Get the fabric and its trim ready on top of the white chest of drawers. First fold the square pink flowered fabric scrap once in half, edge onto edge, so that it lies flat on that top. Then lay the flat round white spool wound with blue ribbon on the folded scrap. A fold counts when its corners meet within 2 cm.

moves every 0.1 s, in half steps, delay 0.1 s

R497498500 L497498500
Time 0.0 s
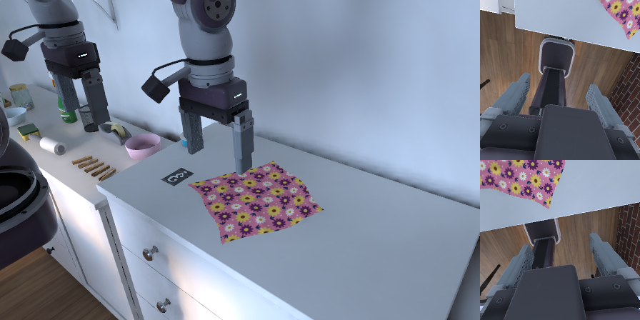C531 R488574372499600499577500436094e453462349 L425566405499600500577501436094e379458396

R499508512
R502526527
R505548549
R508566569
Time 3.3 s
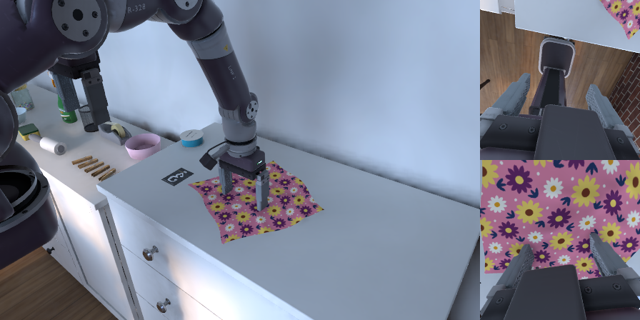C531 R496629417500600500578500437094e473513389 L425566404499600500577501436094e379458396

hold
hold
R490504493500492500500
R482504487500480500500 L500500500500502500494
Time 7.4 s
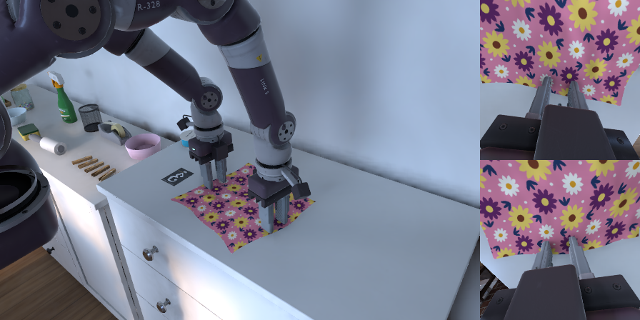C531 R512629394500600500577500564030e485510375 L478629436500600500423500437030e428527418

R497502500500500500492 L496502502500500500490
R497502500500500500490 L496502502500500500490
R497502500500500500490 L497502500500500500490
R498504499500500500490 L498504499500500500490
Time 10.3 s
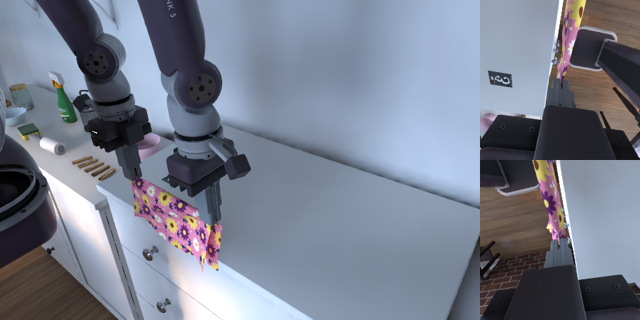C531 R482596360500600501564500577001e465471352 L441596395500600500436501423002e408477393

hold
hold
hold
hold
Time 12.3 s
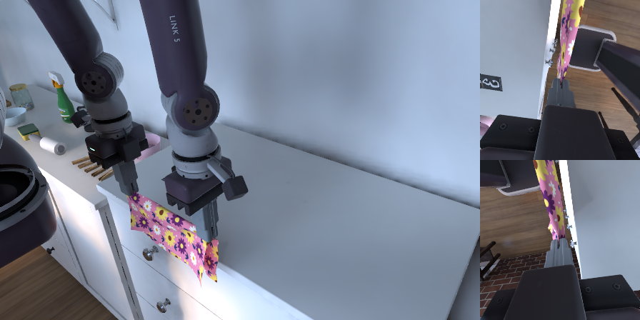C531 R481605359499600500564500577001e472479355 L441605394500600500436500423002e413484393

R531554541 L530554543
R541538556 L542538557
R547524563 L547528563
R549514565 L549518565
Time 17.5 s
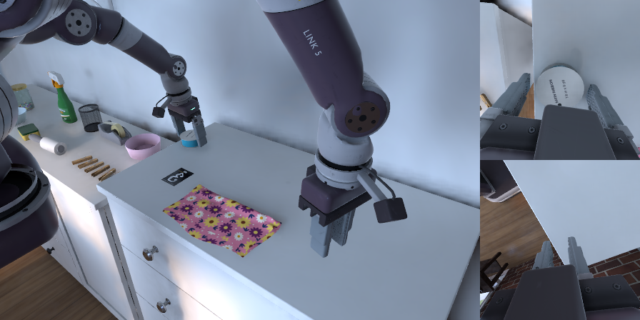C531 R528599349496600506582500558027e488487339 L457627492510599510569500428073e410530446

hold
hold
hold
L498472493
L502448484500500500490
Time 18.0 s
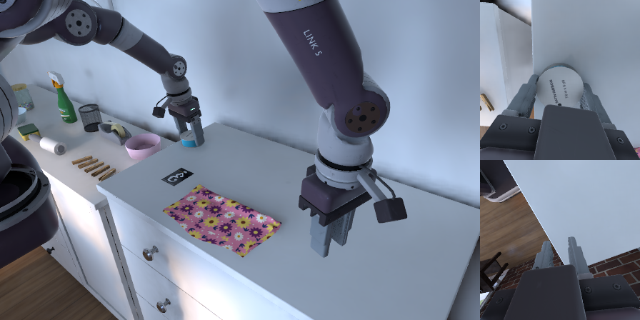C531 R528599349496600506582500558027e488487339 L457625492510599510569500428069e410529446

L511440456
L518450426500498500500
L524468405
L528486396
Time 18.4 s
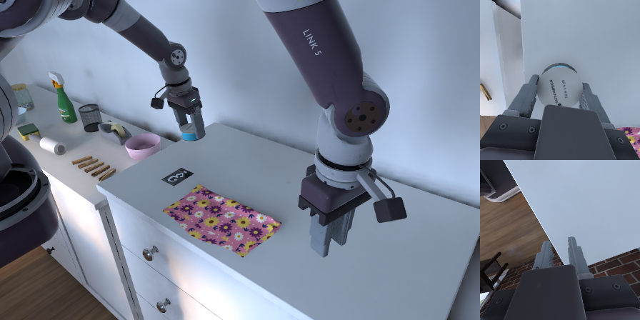C531 R528599349496600506582500558027e488487339 L460616482511599511570500428066e412517442

L528498393
L530498395497500500504
L528498393497498500500
L528498393
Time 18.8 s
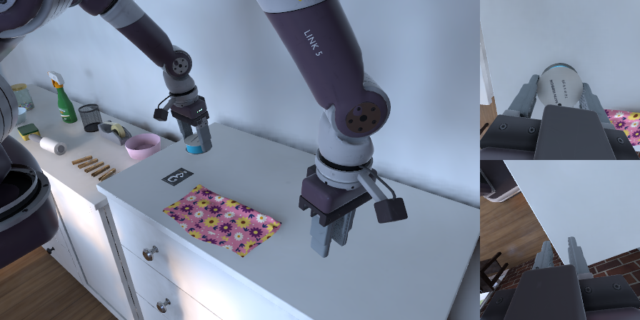C531 R528599349496600506582500558027e488487339 L467615457510599510570500429066e418509427

L528498393
L531496393
L528498393
L528498393
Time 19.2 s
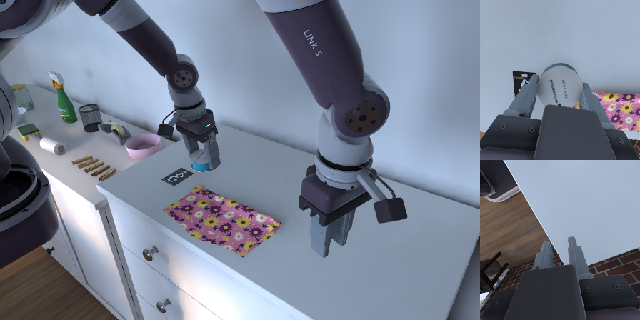C531 R528599349496600506582500558027e488487339 L474615435510599510571500429066e423507414

L528498393498498499500
L528498393
L528504396
L528512403
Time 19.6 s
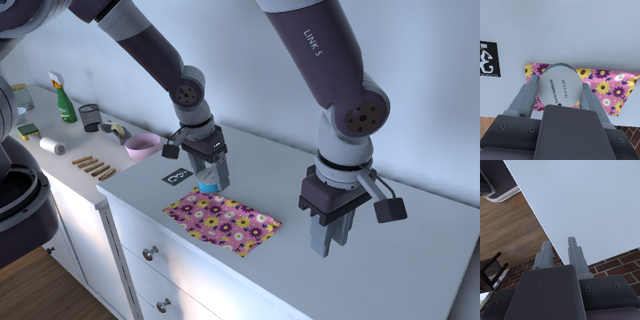C531 R528599349496600506582500558027e488487339 L480615413510599510571500430066e427508400

L519520422
L512522444
L505514471
L500504490
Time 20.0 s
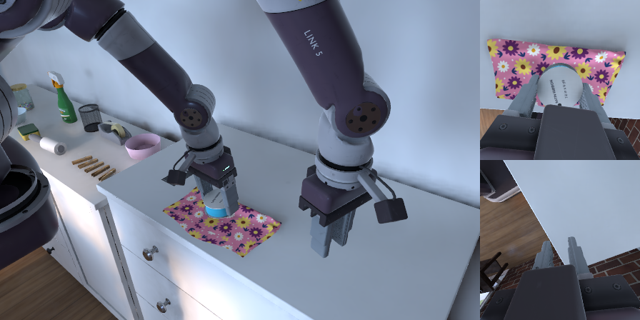C531 R528600349496600506582500558027e488487339 L484620401510599510571500430066e429513393

L498498499500500500500
hold
hold
L490510503
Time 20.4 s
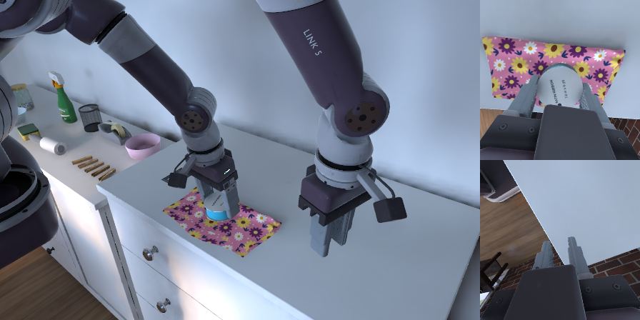C531 R528599349496600506582500558027e488487339 L484620401510599510571500430066e429514393

L486524505
L484528505
L488522503500500500522
hold
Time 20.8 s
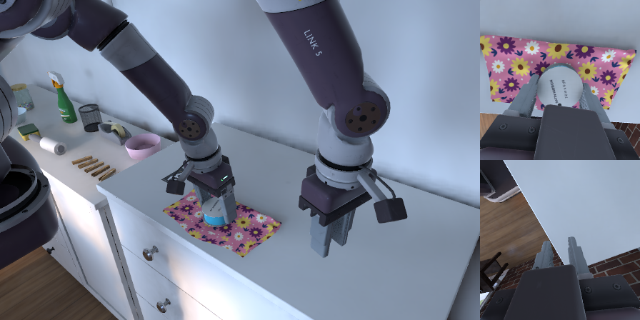C531 R528599349496600506582500558027e488487339 L482625402509599510571500430075e429516394

L497502500
hold
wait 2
L495470496
L490442493
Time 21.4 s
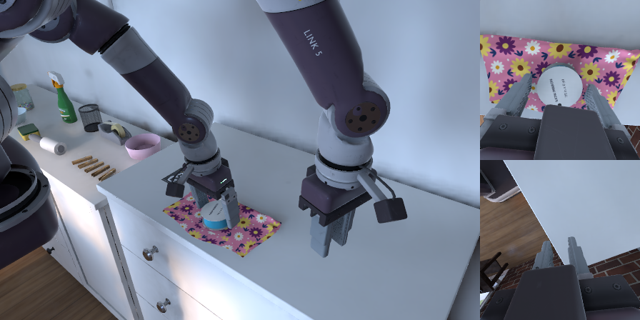C531 R528599349496600506582500558027e488487339 L482625402509599510571500430088e429515393

L482416491
L469404491
L456398495
L448404496
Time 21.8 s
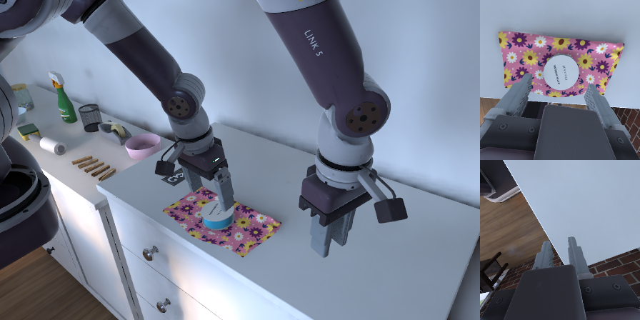C531 R528599349496600506582500558027e488487339 L478608400510599510571500430088e422498392

L452422497
L462444497
L477470498
L490488500
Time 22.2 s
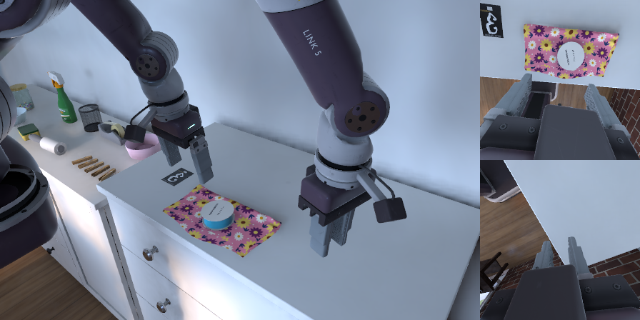C531 R528599349496600506582500558027e488487339 L470593400510599510571500430088e415486392

hold
L497498500
hold
hold
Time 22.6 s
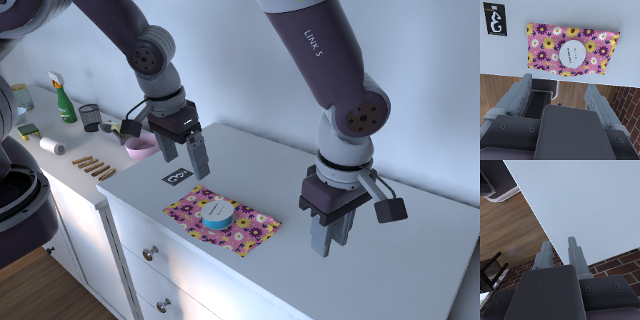C531 R528600349496600506582500558027e488487339 L469593400510599510571500430088e415486392

hold
hold
hold
hold
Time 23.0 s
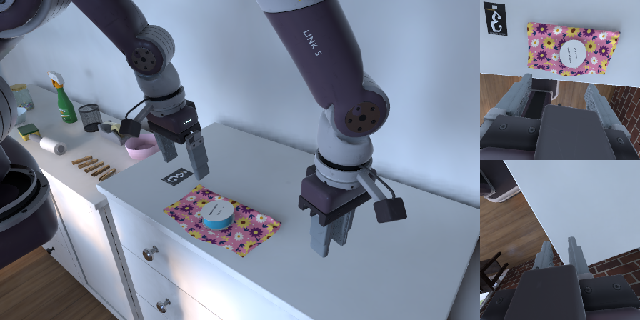C531 R528599349496600506582500558027e488487339 L469593400510599510571500430088e415486392

hold
hold
hold
hold
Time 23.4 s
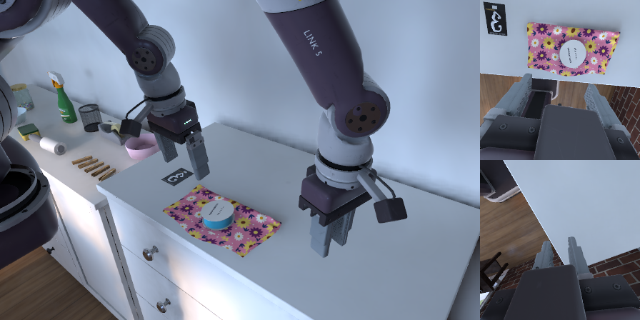C531 R528599349496600506582500558027e488487339 L469593400510599510571500430088e415486392

done
